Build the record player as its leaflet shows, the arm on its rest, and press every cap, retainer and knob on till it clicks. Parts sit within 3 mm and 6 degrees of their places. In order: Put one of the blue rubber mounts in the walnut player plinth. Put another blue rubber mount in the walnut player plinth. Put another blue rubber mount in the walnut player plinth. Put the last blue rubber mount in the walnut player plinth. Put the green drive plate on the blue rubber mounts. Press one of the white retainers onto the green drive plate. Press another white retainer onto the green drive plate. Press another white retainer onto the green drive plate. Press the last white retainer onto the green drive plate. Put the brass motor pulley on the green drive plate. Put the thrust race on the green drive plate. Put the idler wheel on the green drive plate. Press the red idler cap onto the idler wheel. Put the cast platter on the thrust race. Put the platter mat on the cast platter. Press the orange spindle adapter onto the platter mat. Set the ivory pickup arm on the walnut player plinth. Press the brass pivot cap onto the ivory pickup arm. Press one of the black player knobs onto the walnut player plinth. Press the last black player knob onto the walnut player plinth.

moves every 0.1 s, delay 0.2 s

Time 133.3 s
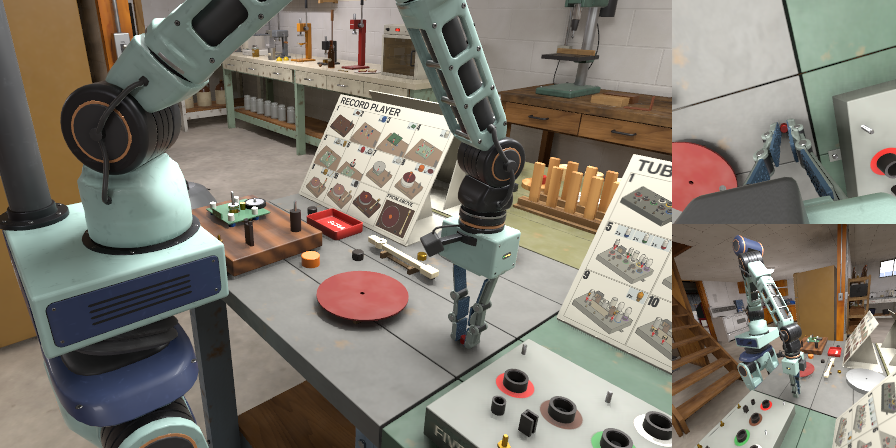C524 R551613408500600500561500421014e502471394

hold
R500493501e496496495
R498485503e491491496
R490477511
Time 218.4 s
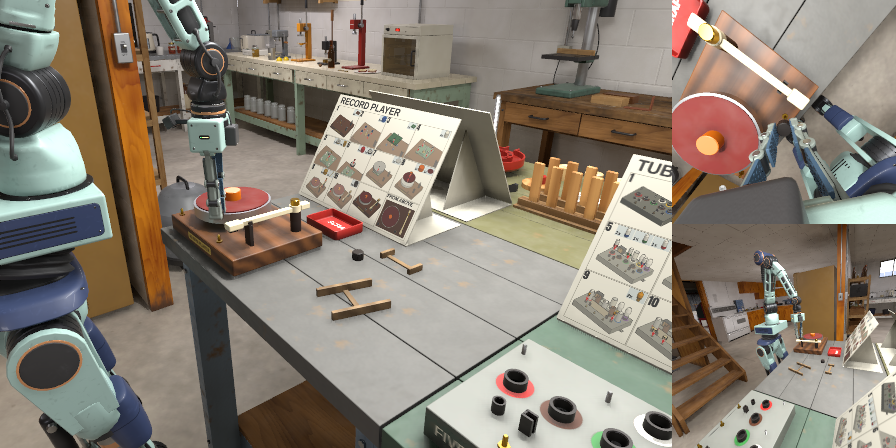C524 R439589480499600499500499400022e403444452

R500505500
R499511499
R499516499
R500518499
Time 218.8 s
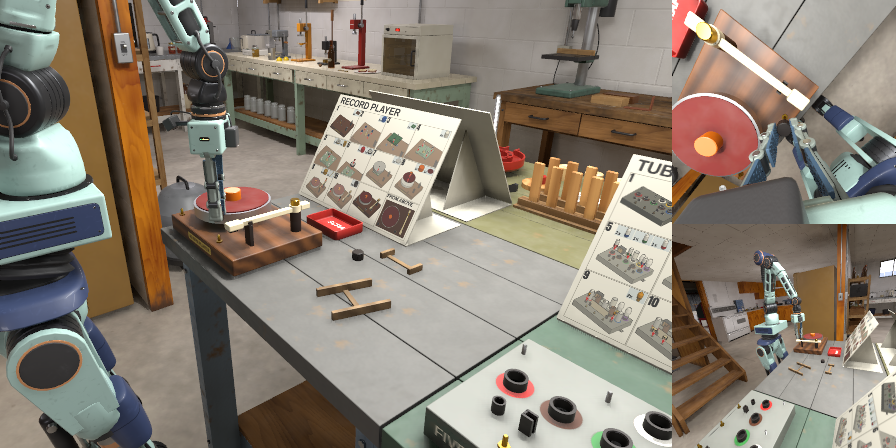C524 R439590480499600499500499400022e404445452

R500516499
R500514499
R500512500
R500511500
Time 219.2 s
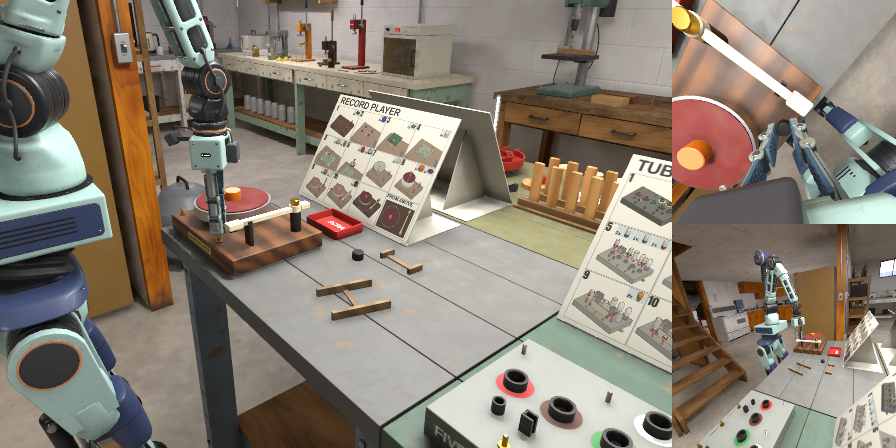C524 R439598479499600499500499400022e412448455

R500509500
R500508500
hold
hold
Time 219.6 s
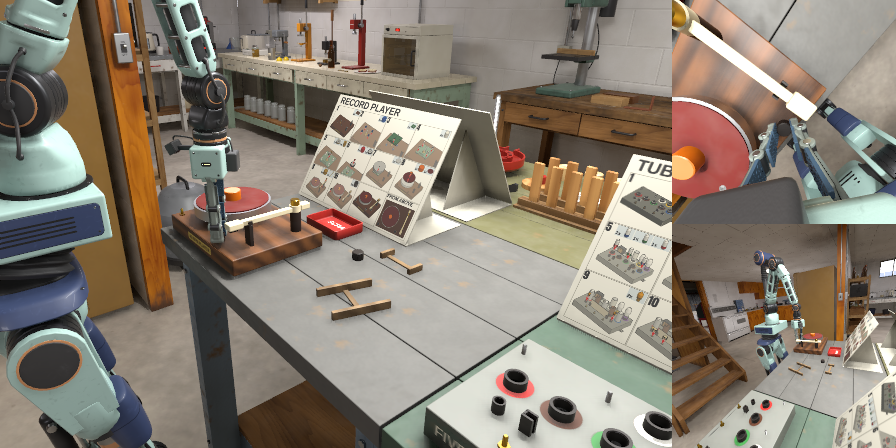C524 R439601479500600500500500400022e416450457

R500505500
R500503500
R500501500
R500499500
hold
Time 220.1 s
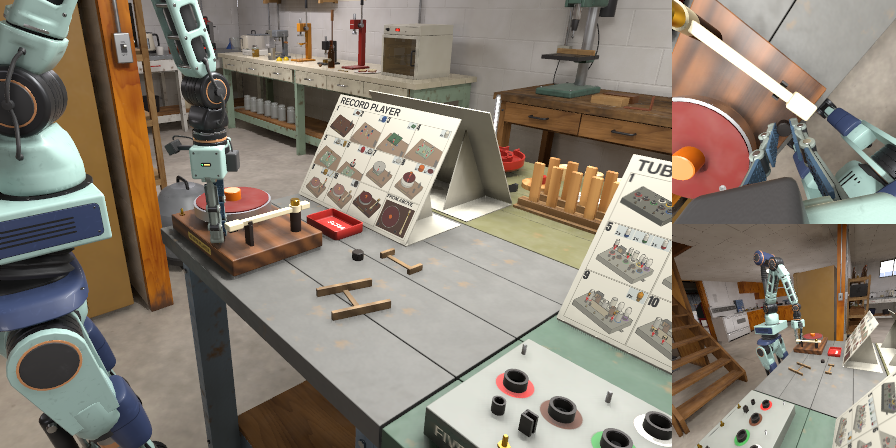C524 R439601479500600499500499400022e416450457

R500498500
hold
hold
R500498500500500500515
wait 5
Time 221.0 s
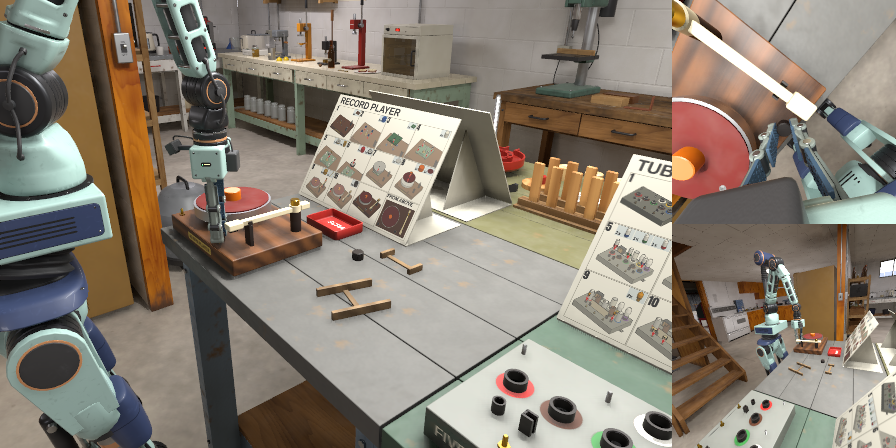C524 R439601479500600499500499400022e416450457

hold
hold
R500497500
R500490500e493496490
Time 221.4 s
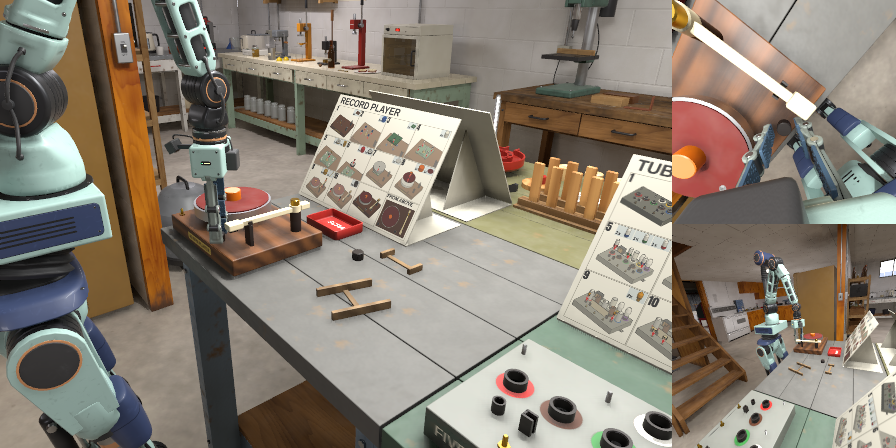C524 R439601479500600499500499400037e415450457

R502478502e481490485
R504465506e468486487
R510457509500497500500
R520455510500494501500
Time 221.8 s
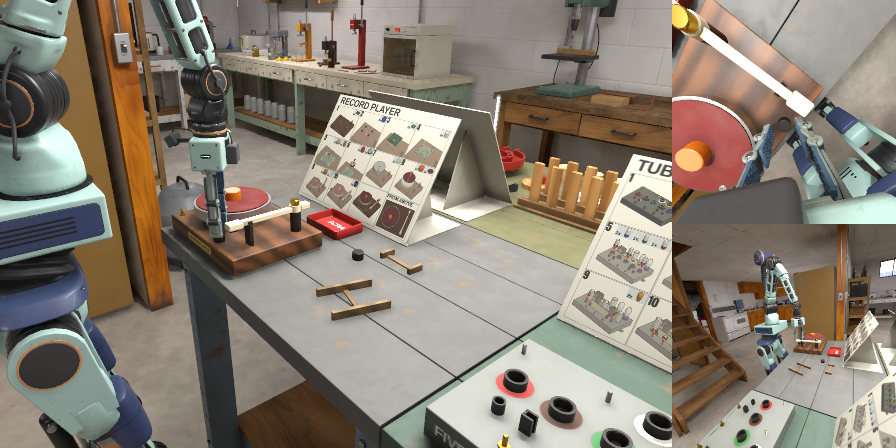C524 R439598479500600499500499400037e411447454

R533462508501491501500
R544474504501488501500
R551488501500486500500
R554501498500486500500
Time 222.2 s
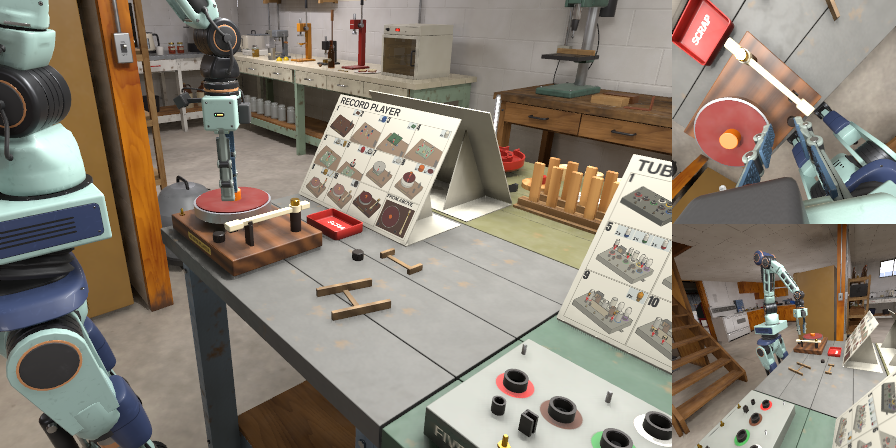C524 R446579483500600499506499400037e399443450

R553511496500486500500
R552518496500486499500
R549523496500487499500
R548528495500488499500
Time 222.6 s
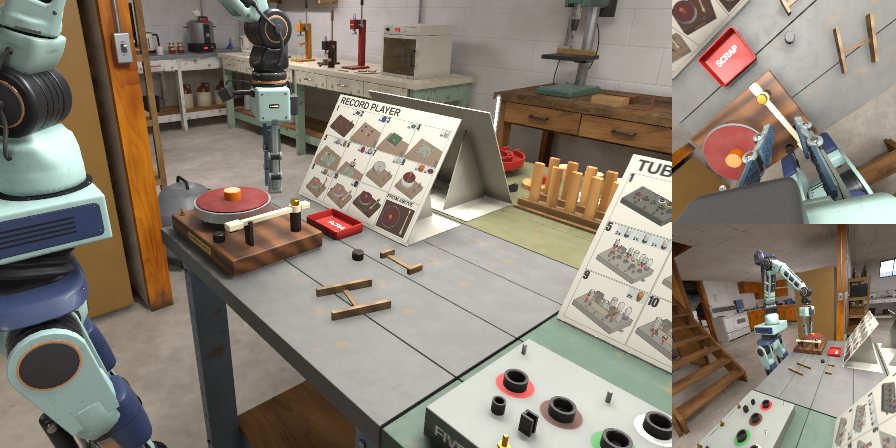C524 R471576483499600500529500404037e415449448

R547532495501489499500
R544533496501489498500
R542533496500489498500e535536495
R539533497500490498500
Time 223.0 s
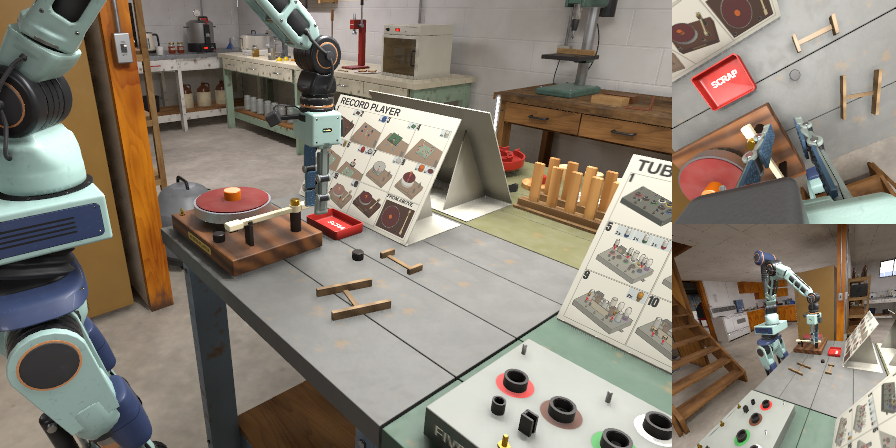C524 R489586482498600500544500410037e435462447

R531527497500492499500
R521518498500494499500
R512510499
R504504500500499498500
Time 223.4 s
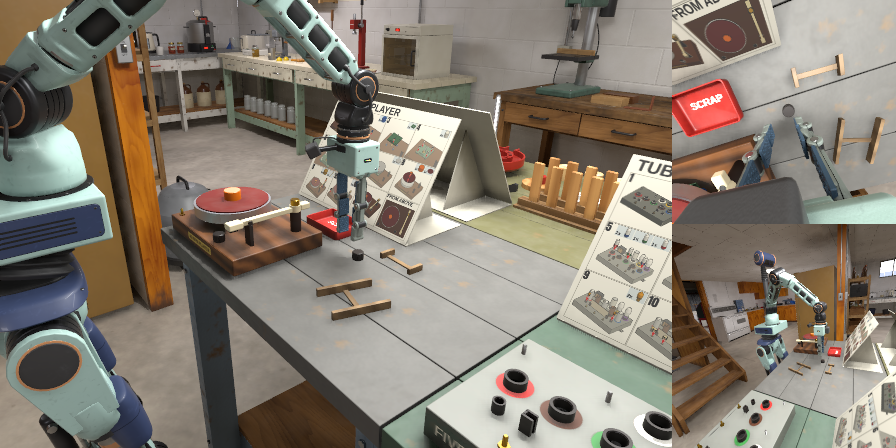C524 R508601480498600500559501419037e449477446

R501501500
hold
hold
hold
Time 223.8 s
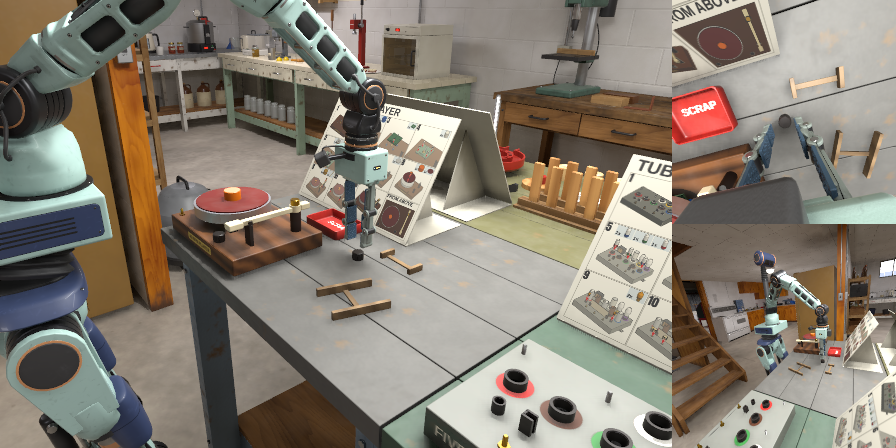C524 R511603480500600500561500421037e451480446

R500504500
R500509499
R500514499
R500516499
R500515500
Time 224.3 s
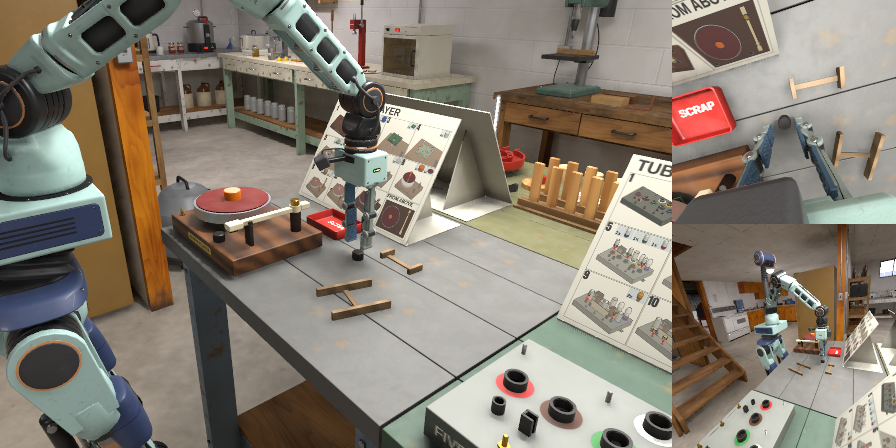C524 R511605480500600500561500421037e451481446

R500511500
R500505500
hold
hold
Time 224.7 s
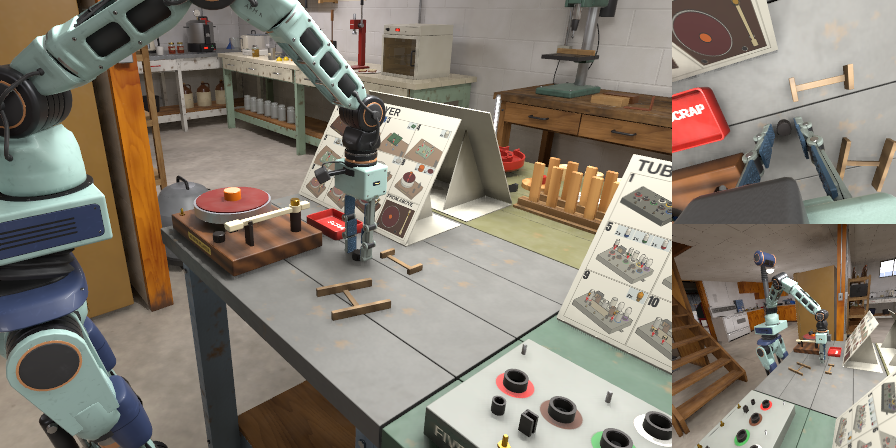C524 R511611480500600500561500421037e453484447

R500500500500500500497
hold
R500500500500500500462
hold
hold
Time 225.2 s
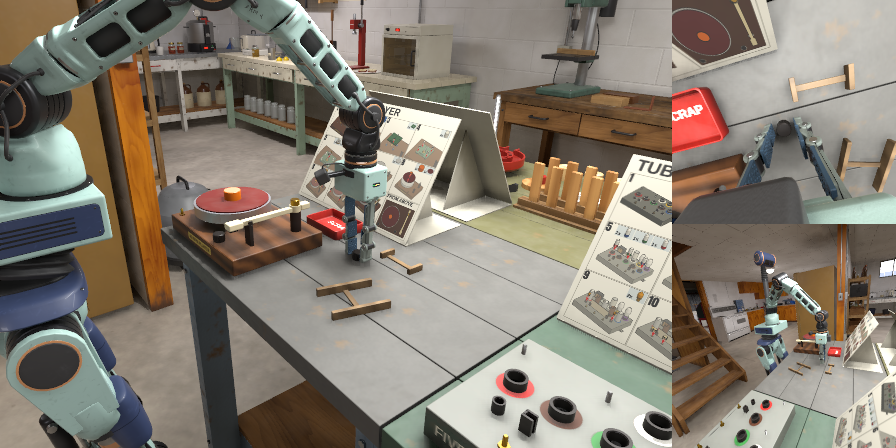C524 R511612479500600500561500421034e454485447

hold
hold
hold
hold
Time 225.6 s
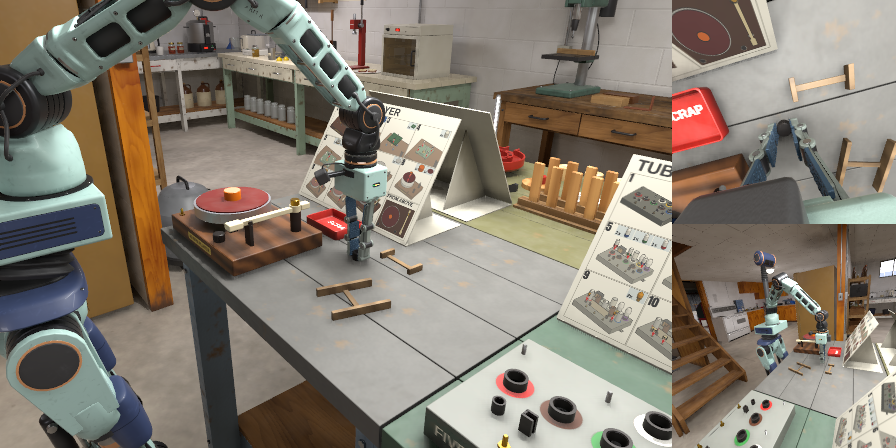C524 R511612479500600500561500421023e454485447

hold
R500494500
R499485500
R497472501
R494461502
R487455505500501501500
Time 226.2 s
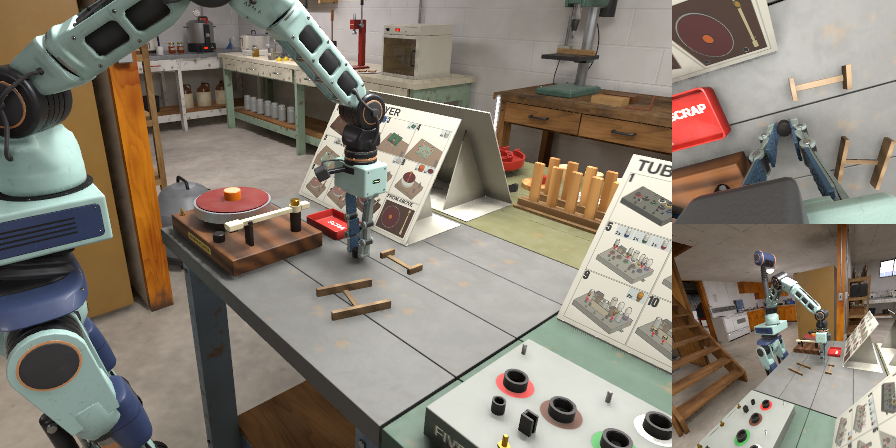C524 R511609480500600500561500421022e452483446

R479455508500502501500
R470462511500503501500
R463467514500504501500e470470501
R458476516500504501500e471473503
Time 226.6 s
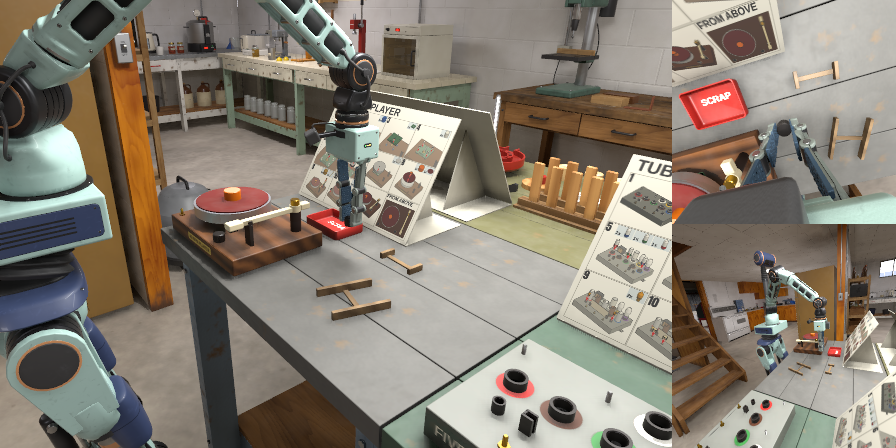C524 R506591482501600500560500420022e443470446

R455482517500504501500e470475506
R453488519500504501500
R452492519500504501500
R451496519500505501500
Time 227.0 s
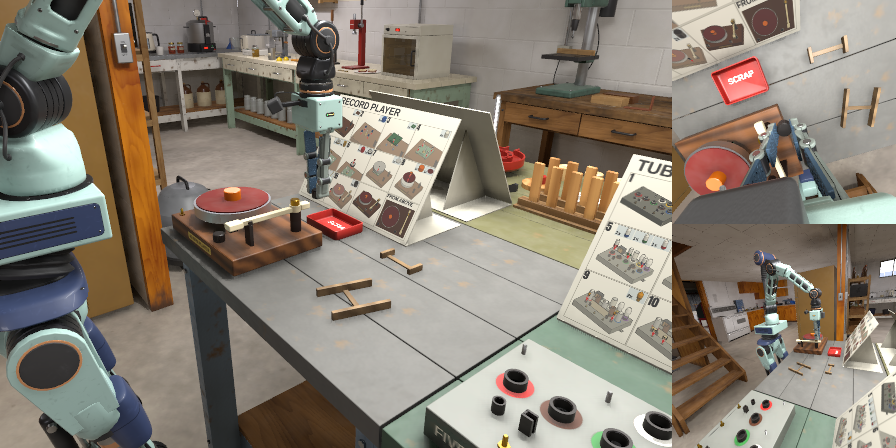C524 R490580487501600500555500417022e429457447

R451499519500505501500
R451501519500504501500
R452503519500504501500
R452506519500504501500
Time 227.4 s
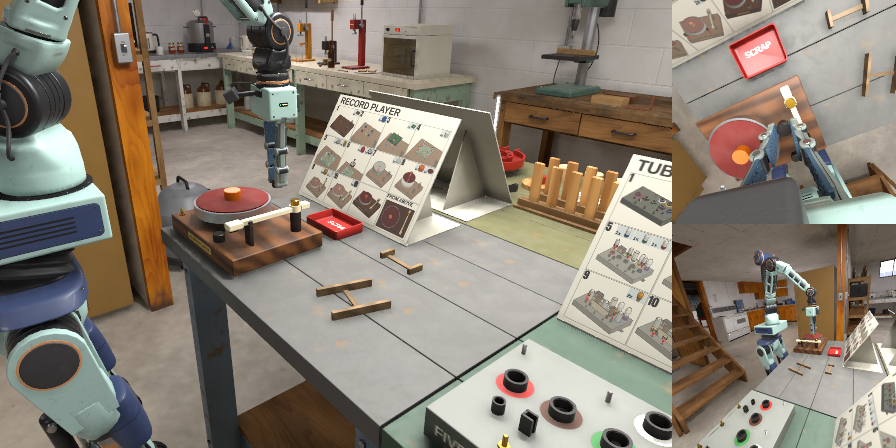C524 R469577495501600500549500413022e416450452

R452507518500504501500
R452509518500504501500
R453510518500504500500
R452512518500503500500
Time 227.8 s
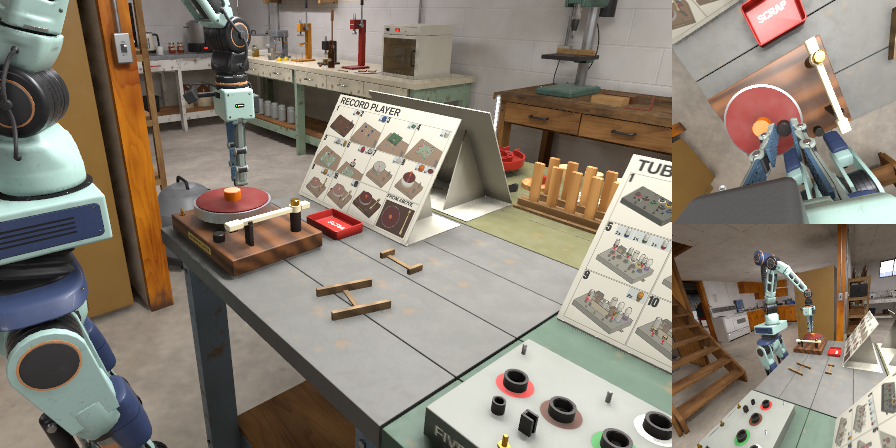C524 R444579504501600500543500410022e407446457

R453512518500502501500e496501512
R456513516e500502512
R461513514
R471510511
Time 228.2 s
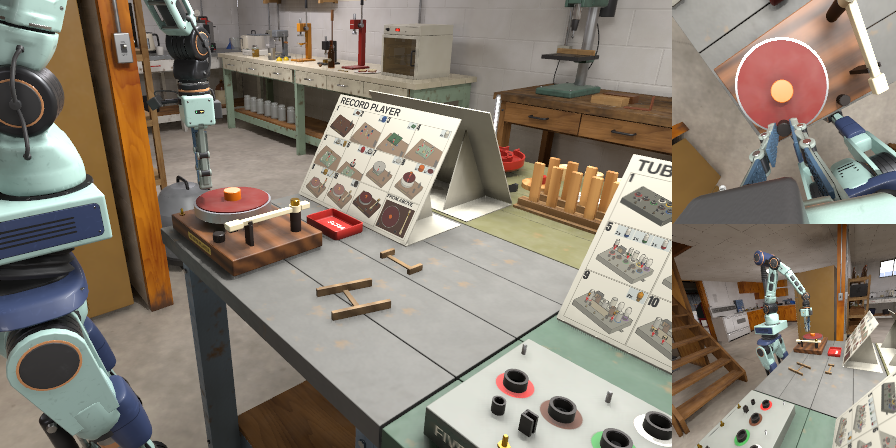C524 R424584512501600499539499408022e402445462

R483506507
R493503503
R498501501
hold
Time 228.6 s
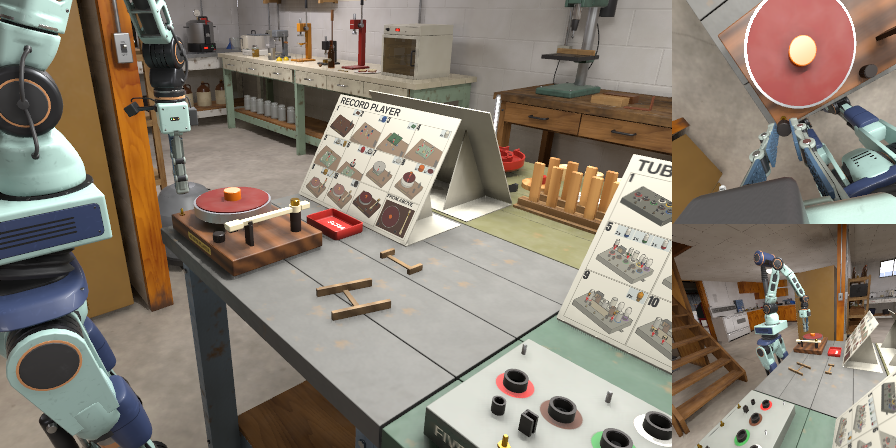C524 R411588516501600499539499408022e401446468

hold
hold
R500505499
R500511499
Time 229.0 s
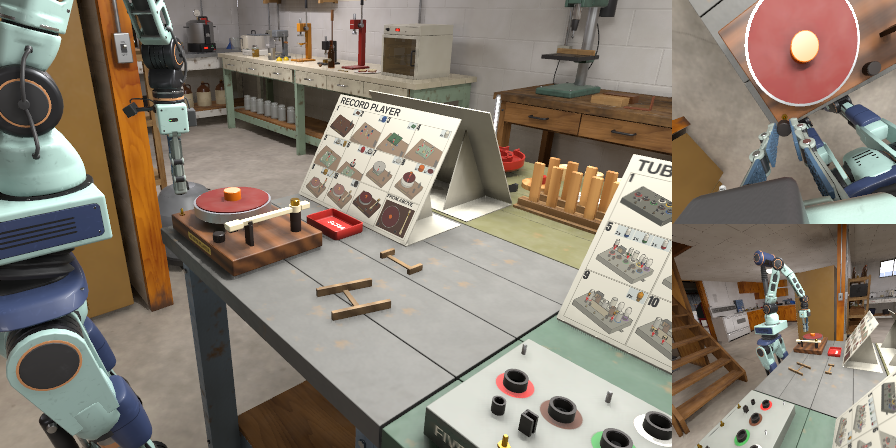C524 R410589516500600500539500408022e402446468

R499516499
R499518499
R500517499
R500513499
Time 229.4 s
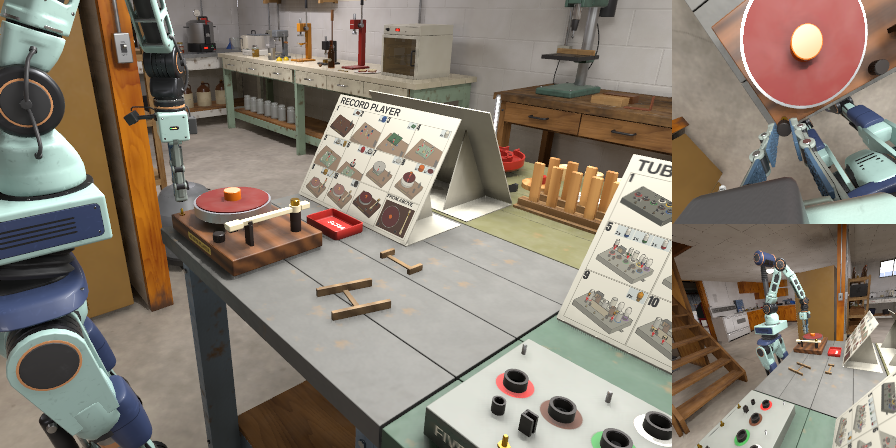C524 R410594516500600500539500408022e404448471

R500511499
R500511500
R500510500
R500508500
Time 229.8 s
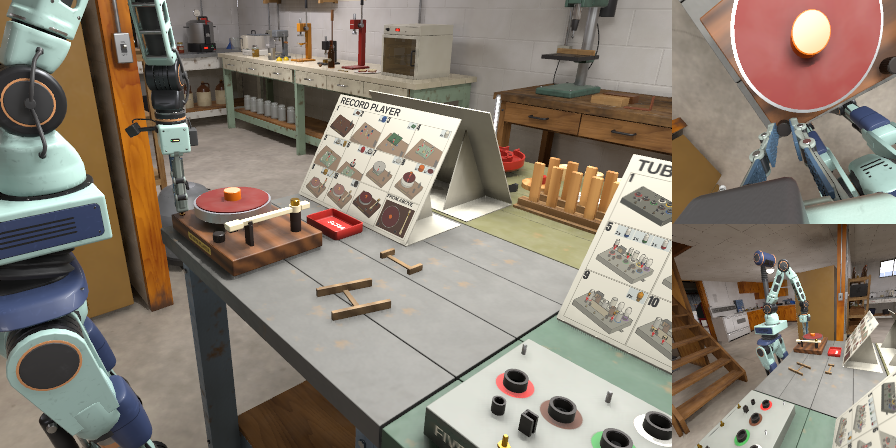C524 R410600516500600500539500408022e407451477

R500507499
hold
hold
R500505499
R500503499
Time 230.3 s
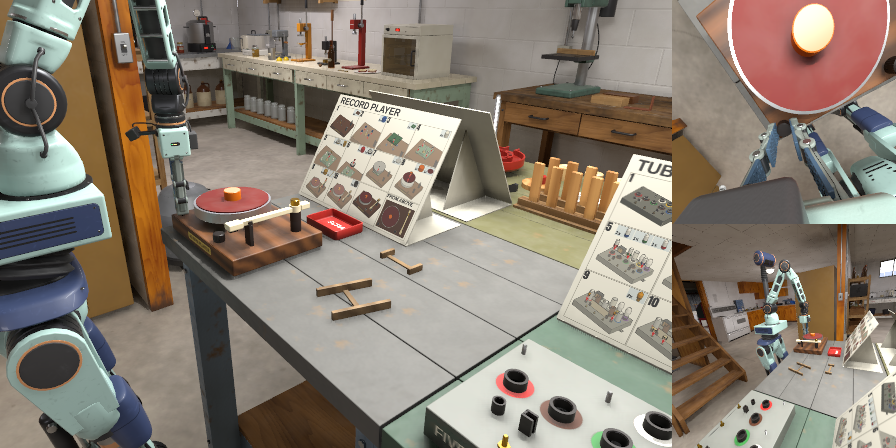C524 R410601516500600500539500408022e408452479

R500501499
R500499499
hold
hold
R500498499500500500515
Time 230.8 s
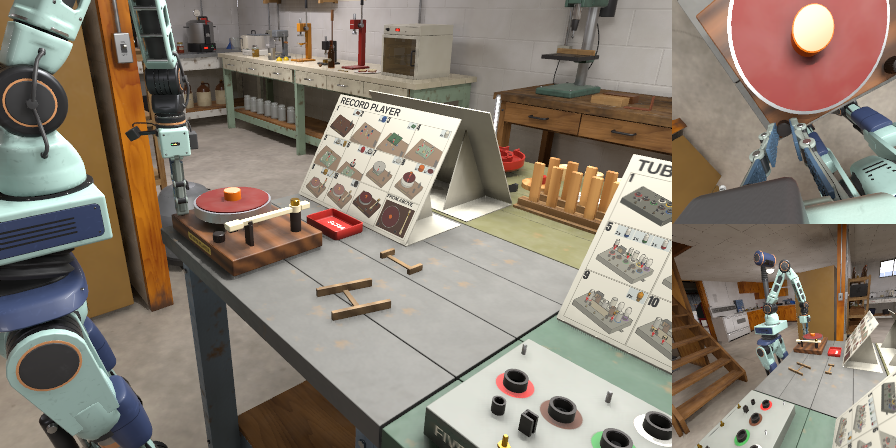C524 R410601516500600500539500408022e407452478

hold
R500499500
hold
R501499501
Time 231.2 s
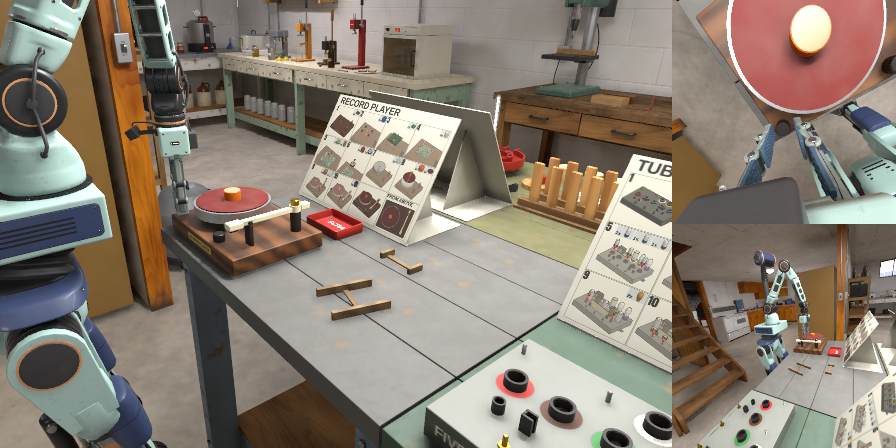C524 R410601515500600500539500408037e407452478

R500492500
R500484500500500500506
R498471498
R495459497500500500525
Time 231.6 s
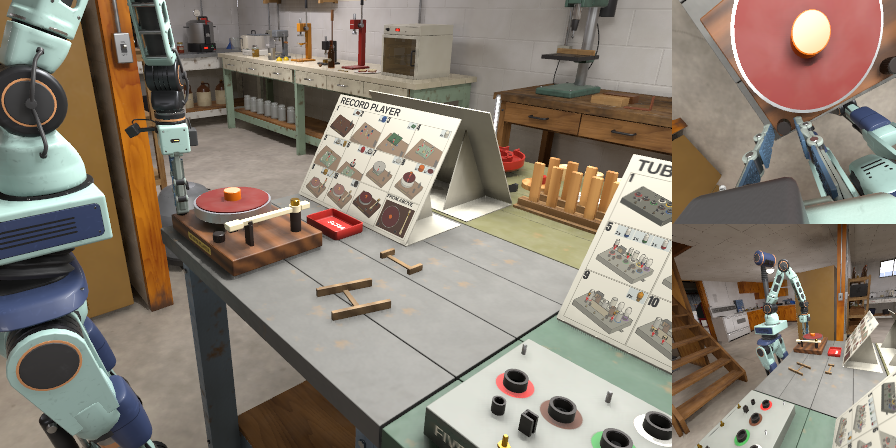C524 R410599516500600500539500408037e407451477

R490454492
R487457490500500500521
R488468491
R492482494499500501500
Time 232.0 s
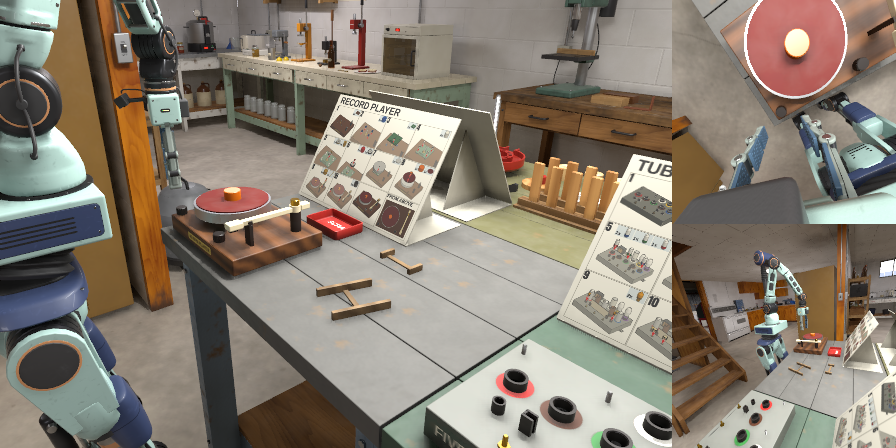C524 R407581513501600501539500408068e394443463

R497492498
hold
hold
R500500500
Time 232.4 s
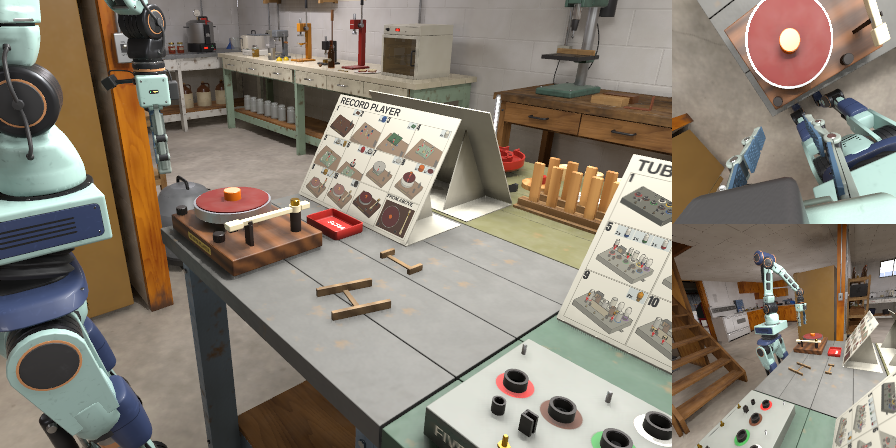C524 R404573511501600500539500408070e380440455

hold
hold
hold
hold
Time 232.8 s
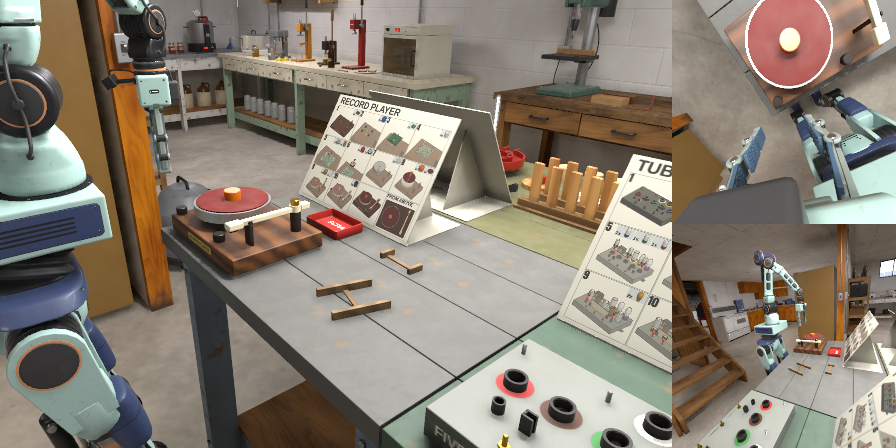C524 R404573511500600500539500408070e381440455

hold
hold
hold
hold
